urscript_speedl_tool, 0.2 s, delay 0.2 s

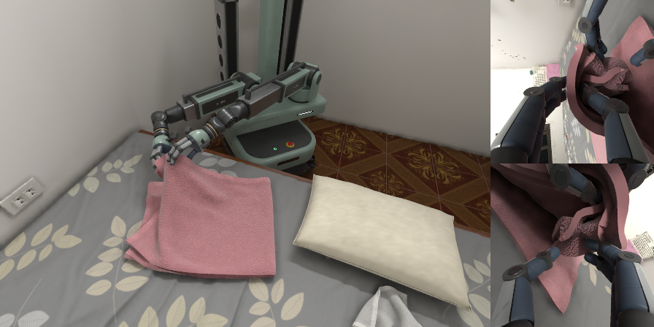R -285 685 611, 28 24 -93, -50 -79 -36, 36, tips 0 -27 145, 12 26 147, -12 26 146. L -240 609 584, -71 25 -66, 19 97 17, 3, tips 0 14 147, 12 -5 148, -12 -7 148. Camera 775, 1 73 69, 100 -1 0

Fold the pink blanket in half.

speedl(in_tool([0.029, 0.018, 0.016, 0.03, 0.03, 0.11]), a=5) # right
rq_move(182) # right
set_thumb([0.000, 0.000, 0.000]) # right
set_index([0.000, 0.000, 0.000]) # right
set_middle([0.000, 0.000, 0.000]) # right
speedl(in_tool([0.001, 0.002, 0.004, 0.00, 0.00, 0.00]), a=5) # left
rq_move(255) # left
set_thumb([0.000, 0.000, 0.000]) # left
set_index([0.000, 0.000, 0.000]) # left
set_middle([0.000, 0.000, 0.000]) # left
